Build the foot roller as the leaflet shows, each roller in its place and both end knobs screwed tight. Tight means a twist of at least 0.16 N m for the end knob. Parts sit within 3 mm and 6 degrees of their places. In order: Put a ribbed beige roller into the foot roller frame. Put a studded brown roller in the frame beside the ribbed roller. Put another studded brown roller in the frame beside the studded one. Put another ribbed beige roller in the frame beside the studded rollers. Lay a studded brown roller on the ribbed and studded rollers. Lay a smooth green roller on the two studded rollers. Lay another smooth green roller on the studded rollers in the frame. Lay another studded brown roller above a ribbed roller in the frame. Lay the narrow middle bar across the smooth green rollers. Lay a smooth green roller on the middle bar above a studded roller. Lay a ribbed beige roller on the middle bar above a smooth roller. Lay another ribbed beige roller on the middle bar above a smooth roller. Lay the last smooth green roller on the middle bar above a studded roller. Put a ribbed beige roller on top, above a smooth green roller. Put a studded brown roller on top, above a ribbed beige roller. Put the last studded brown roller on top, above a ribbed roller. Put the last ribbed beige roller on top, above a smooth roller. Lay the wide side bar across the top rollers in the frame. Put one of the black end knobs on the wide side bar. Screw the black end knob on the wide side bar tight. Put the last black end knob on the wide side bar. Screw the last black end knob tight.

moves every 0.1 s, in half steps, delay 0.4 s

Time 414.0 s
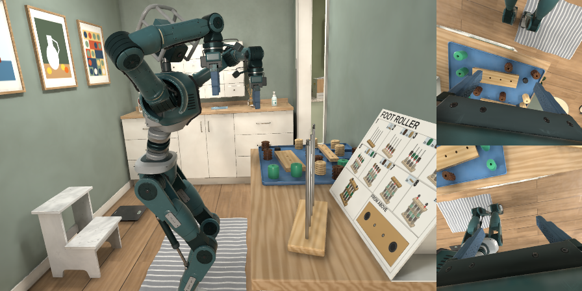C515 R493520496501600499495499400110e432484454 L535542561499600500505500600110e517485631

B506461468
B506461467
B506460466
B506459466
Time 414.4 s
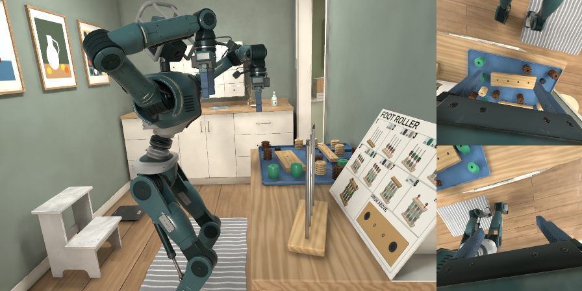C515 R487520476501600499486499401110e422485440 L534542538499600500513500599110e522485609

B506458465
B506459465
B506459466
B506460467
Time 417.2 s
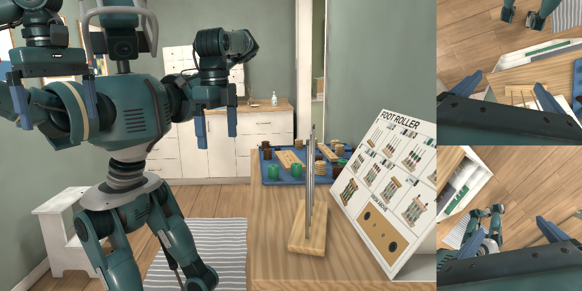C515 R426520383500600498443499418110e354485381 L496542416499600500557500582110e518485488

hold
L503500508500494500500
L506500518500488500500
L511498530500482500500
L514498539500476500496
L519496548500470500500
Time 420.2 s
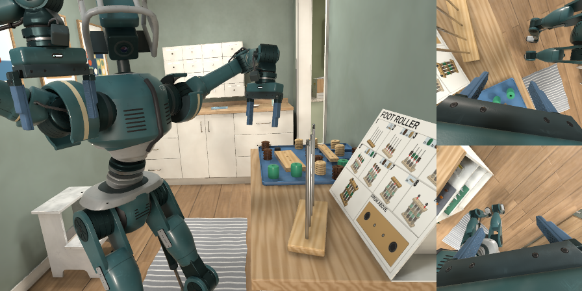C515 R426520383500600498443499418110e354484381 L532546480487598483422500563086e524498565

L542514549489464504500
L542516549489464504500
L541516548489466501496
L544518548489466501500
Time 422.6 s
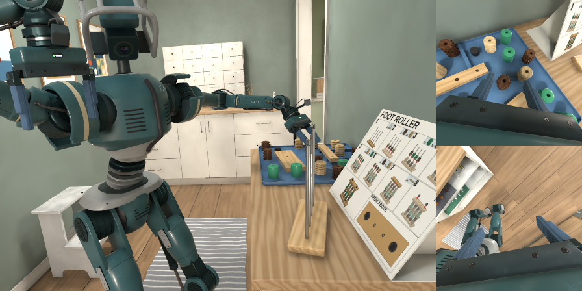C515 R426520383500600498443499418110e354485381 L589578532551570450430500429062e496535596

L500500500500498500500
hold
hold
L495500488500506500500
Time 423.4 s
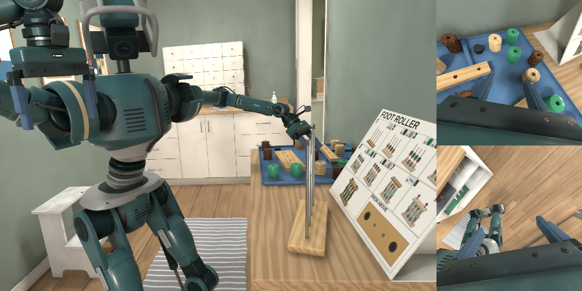C515 R426520383500600498443499418110e354484381 L591583532555568451434500425062e497532595

L493522444500524500500
L500530450500520500500
L505536460500514500500
L508538470500510500500
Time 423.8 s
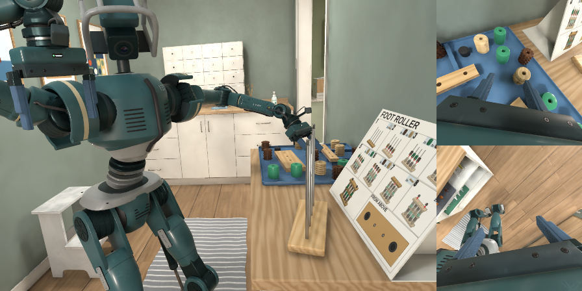C515 R426520383500600498443499418110e354484381 L588585523548568444424500435062e501530593

L509538477e535492472
Re499504502 L507530482500502500500e521504481
L503522490
L501510496
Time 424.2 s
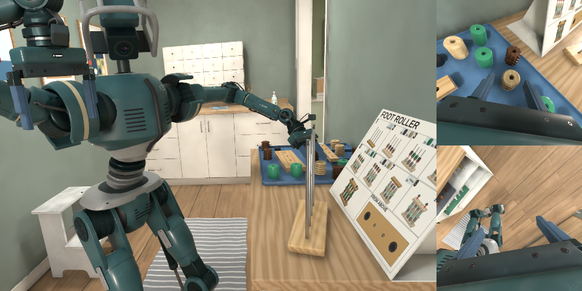C515 R426520383500600498443499418110e354484381 L588591513540568438416500446062e511525587

hold
L500500500
hold
L500500500500500500488
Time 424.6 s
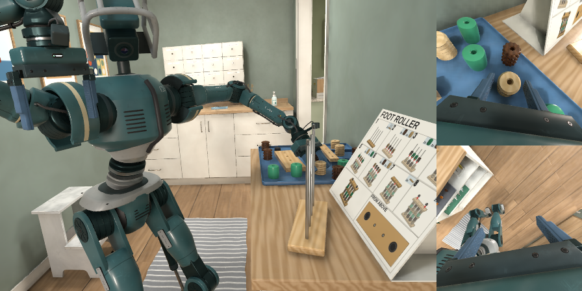C515 R426520383500600498443499418110e354485381 L589597510539568437415500447062e514526584

L502500501
L503498503500500500460
L503498503500500500460
L502500501500500500460
L502500501500500500490
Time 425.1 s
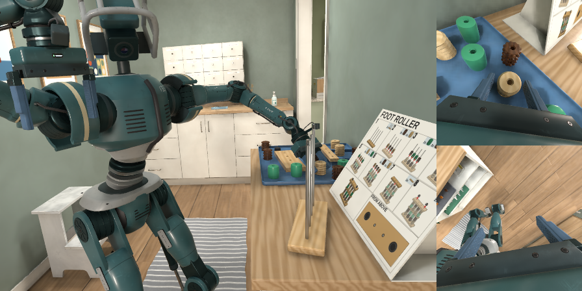C515 R426520383500600498443499418110e354485381 L589597510539568437415500447052e514526584

L500500500500500500490
L500500500500500500490
hold
hold
hold
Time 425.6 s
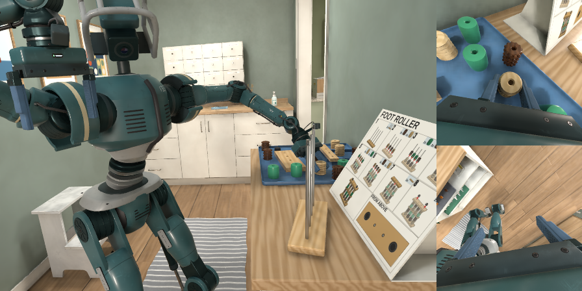C515 R426520383500600498443499418110e354485381 L590597510539568437415500447041e514526584

hold
L500484500
L500468500
L496450499500498500500
L493438496500496500500
L488422492500494500500
L482410490500492500500
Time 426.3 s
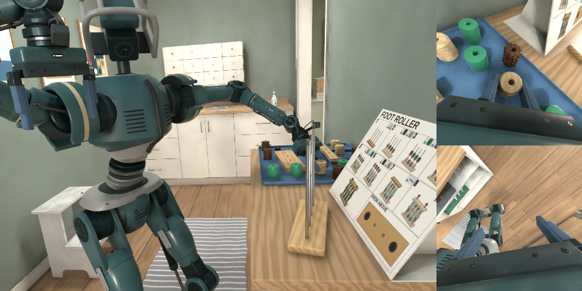C515 R426520383500600498443499418110e354485381 L590594510539568437415500447041e513526585

L476408485500488500500
L470412477500486500500
L462416468500484500500
L456420460499482502500
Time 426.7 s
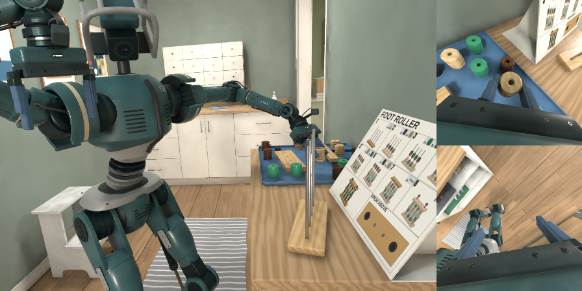C515 R426520383500600498443499418110e354485381 L588581509541568439417500445041e509526588

L452428454499480502500
L451434450500480500500
L449442449500480500500
L444444442499480502500
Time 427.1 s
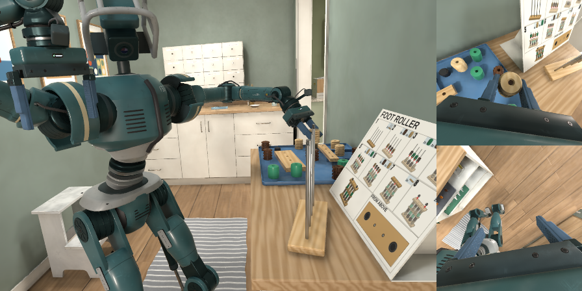C515 R426520383500600498443499418110e354485381 L580560503548568444424500435041e505527591

L443448438499480502500
L442448432500480500500
L445454429500480500500
L449462427500480500500e563438417
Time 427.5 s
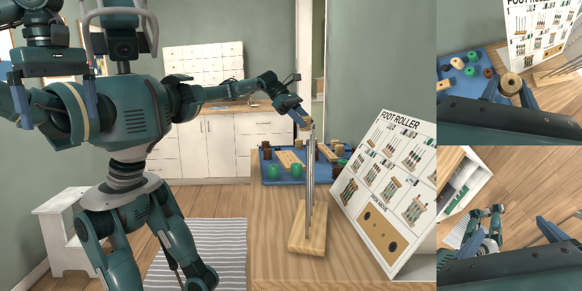C515 R426520383500600498443499418110e354485381 L568548492556568452435500424041e510523587

L453470423500480500500
L457474418500480500500
L462478415499482502500
L466478413499484502500
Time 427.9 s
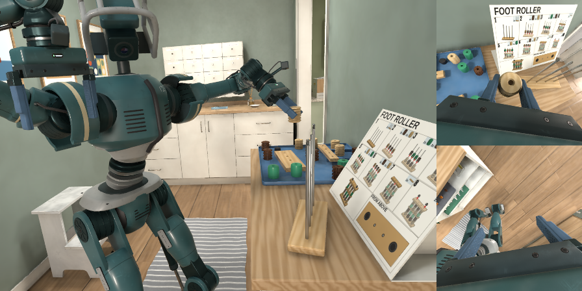C515 R426520383500600498443499418110e354485381 L557538478562568461446500416041e523513573

L475484418500486500500
L483490428500488500500e512464403
L490496444500492500500e504474427
L496498462500496500500
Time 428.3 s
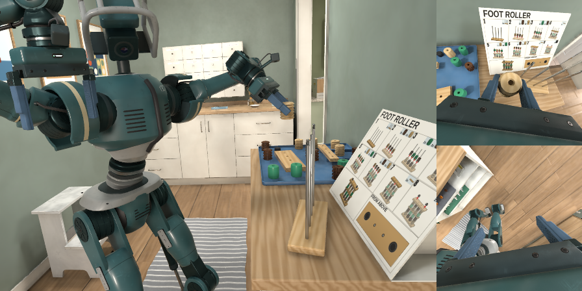C515 R426520383500600498443499418110e354485381 L548533461567568469458500409041e533501549

L498500480
L500500494
hold
hold
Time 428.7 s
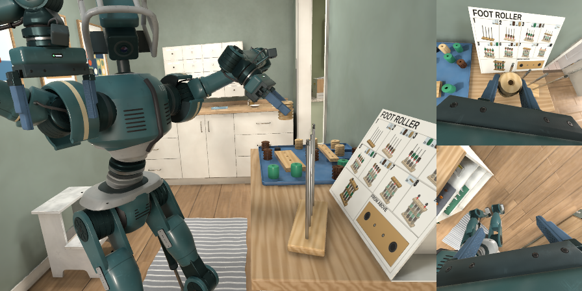C515 R426520383500600498443499418110e354484381 L546531449569568474464500407041e534496535

L511500496
L524500494500498500500
L536500491
L543500487
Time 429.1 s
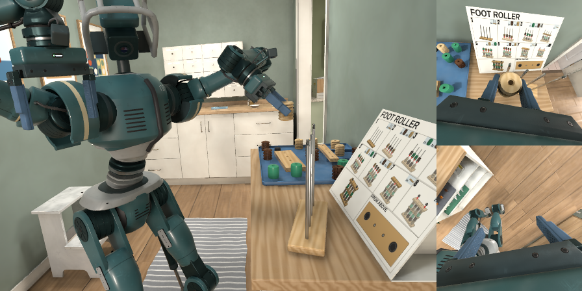C515 R426520383500600498443499418110e354484381 L546531448569568474464500407041e534495532

L548500483
L548500483
L541500485
L532500490498500499500
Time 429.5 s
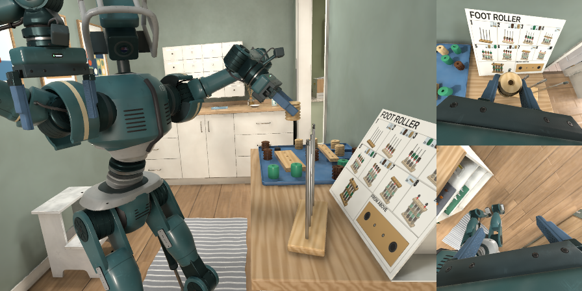C515 R426520383500600498443499418110e354484381 L552531446569568475465500406041e535497531

L524500494
L515500497
L507498498
hold
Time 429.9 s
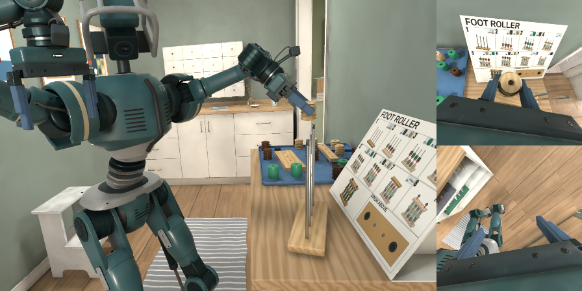C515 R426520383500600498443499418110e354484381 L561531442569568474465500406041e536498530

hold
hold
L498502499
hold
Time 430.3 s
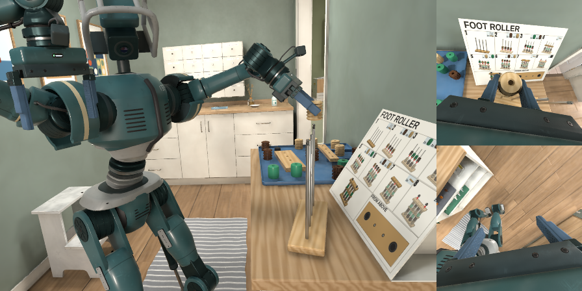C515 R426520383500600498443499418110e354484381 L563531442569568474465500406041e536499530

L497506497
L497508497
L498510499
L500510500
L500510500e499498502
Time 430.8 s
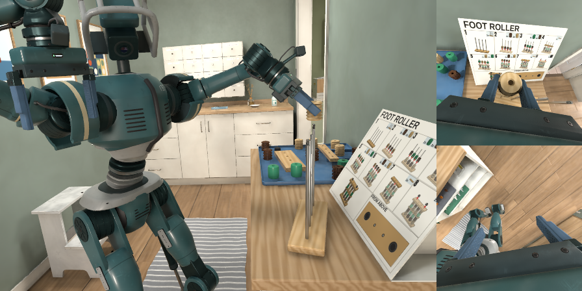C515 R426520383500600498443499418110e354484381 L563532442569568474465500406041e536499530

L501510498
L501508498
L501510498
L500510500
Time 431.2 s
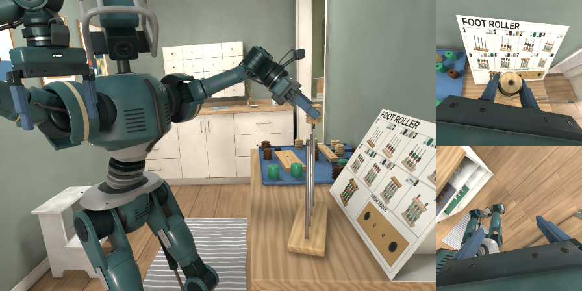C515 R426520383500600498443499418110e354485381 L563534441569568474465500406041e536500529

L502508501
L502508501
L502510501
L502512501
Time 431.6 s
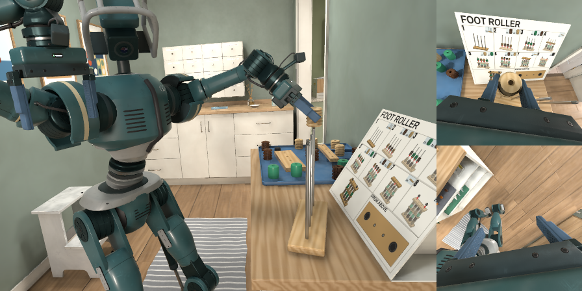C515 R426520383500600498443499418110e354485381 L563536441569568474465500406041e536500529

L502512501
L502510501
L500500500
hold
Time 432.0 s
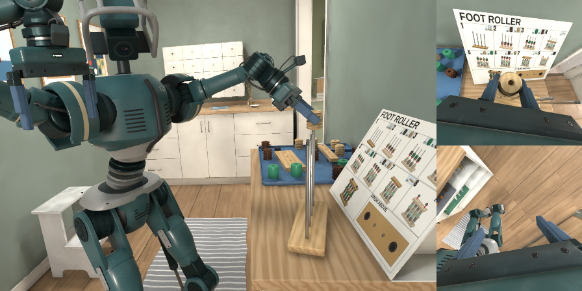C515 R426520383500600498443499418110e354485381 L563538441569568474465500406041e536501529

hold
hold
hold
hold
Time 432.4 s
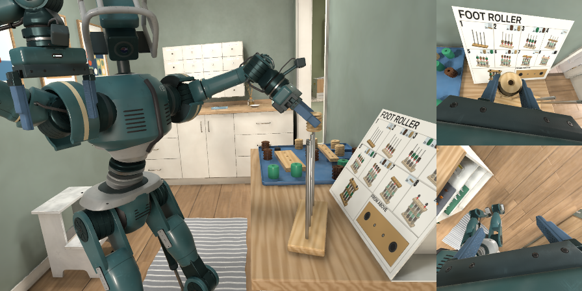C515 R426520383500600498443499418110e354485381 L563538441569568474465500406041e536501529

hold
L500504500
L500508500
L500512500
L500510500
L499512502
L497512500
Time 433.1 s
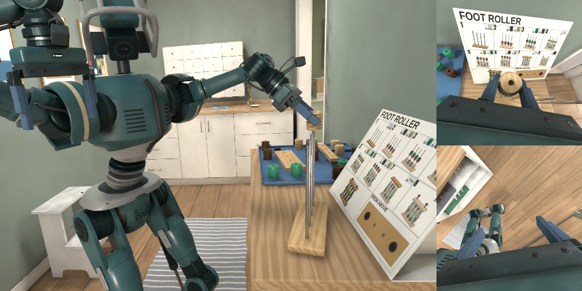C515 R426520383500600498443499418110e354485381 L563538441569568474465500406041e537501529

L498512499
L498512499
L500512500
L500512500
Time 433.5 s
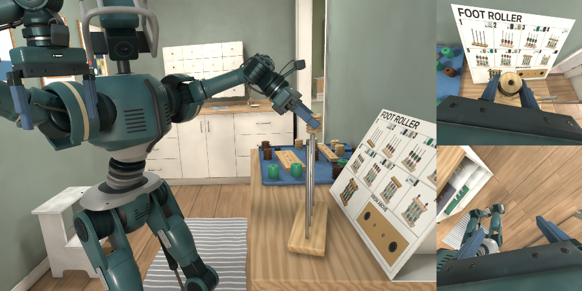C515 R426520383500600498443499418110e354485381 L563541441569568474465500406041e537503529

L500512500
L499512502
L500512500
L500510500
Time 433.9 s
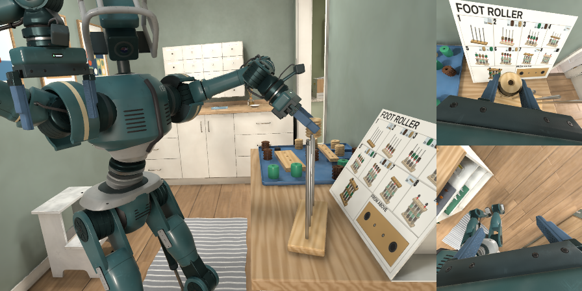C515 R426520383500600498443499418110e354485381 L562543441569568474465500406041e537504529

hold
hold
hold
L500502500
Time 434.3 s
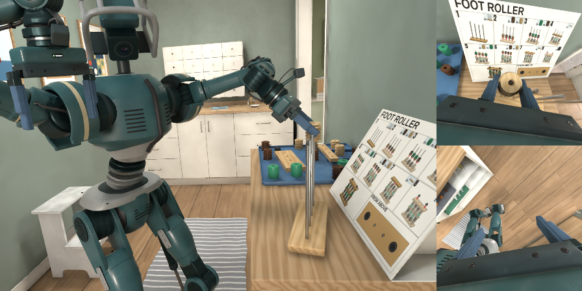C515 R426520383500600498443499418110e354485381 L562546441569568474465500406041e537505529

L500506500
L500510500
L500510500
L500510500
L500512500
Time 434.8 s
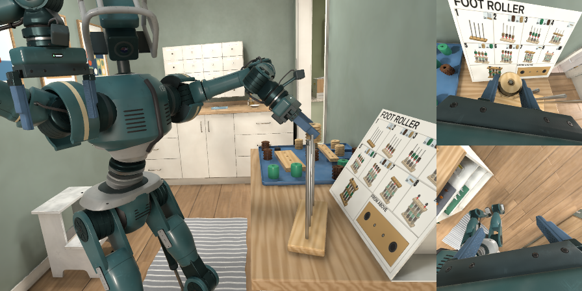C515 R426520383500600498443499418110e354485381 L562546441569568474465500406041e538505529

L500512500
L500512500
L500510500
L500512500
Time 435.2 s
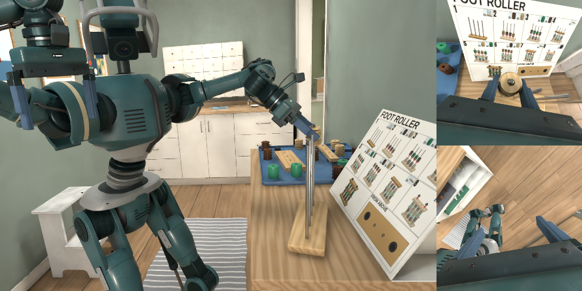C515 R426520383500600498443499418110e354485381 L562549441569568474465500406041e538506529

L500512500
L499512502
L499510502
L500512500
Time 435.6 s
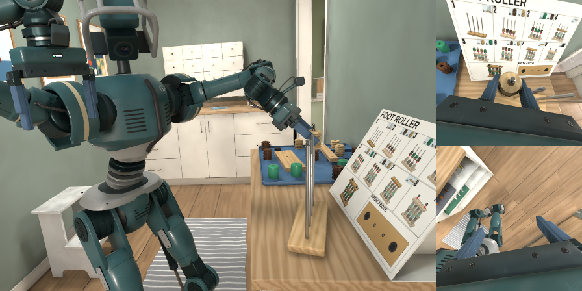C515 R426520383500600498443499418110e354485381 L562551441569568474465500406041e538507528

L500512500
L500512500
L500512500
L500512500
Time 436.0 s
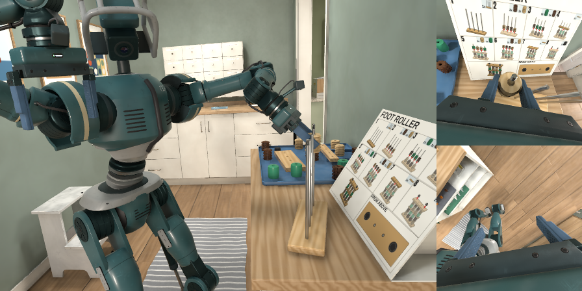C515 R426520383500600498443499418110e354485381 L562553441569567474465500406041e538508528

L500510500e500498500
L498510499
L498510499
L500512500
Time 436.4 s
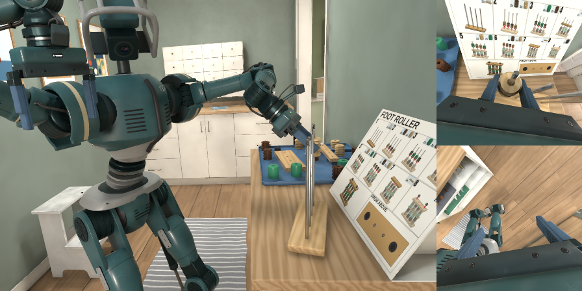C515 R426520383500600498443499418110e354485381 L562557441569568474465500406041e539510528

L500512500
L500512500
L500512500
L500512500
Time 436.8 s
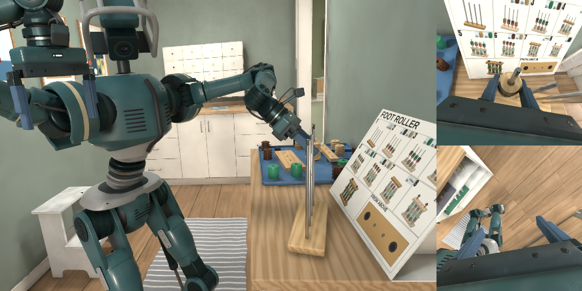C515 R426520383500600498443499418110e354485381 L562559441569568474465500406041e539510528

L500512500
L500512500
L500510500
L500510500
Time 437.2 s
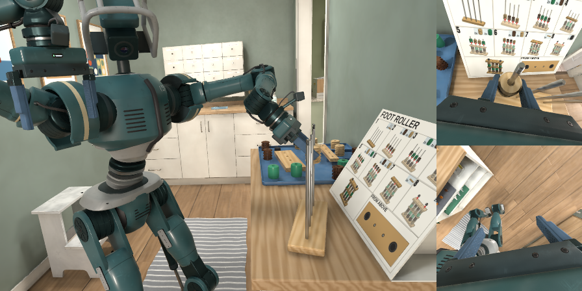C515 R426520383500600498443499418110e354485381 L562561441569568474465500406041e539512528

L499512502
L500512503
L502512501
L500512500
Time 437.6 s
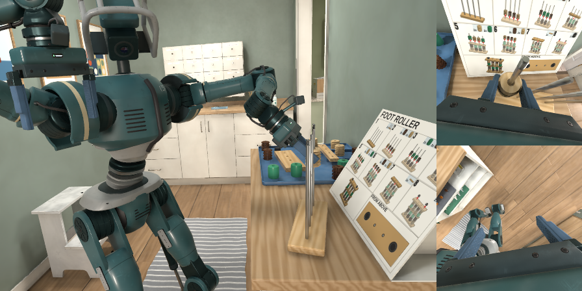C515 R426520383500600498443499418110e354485381 L562564441569567474465500406041e539513527

L500512500
L500512500
L500512500
L500512500
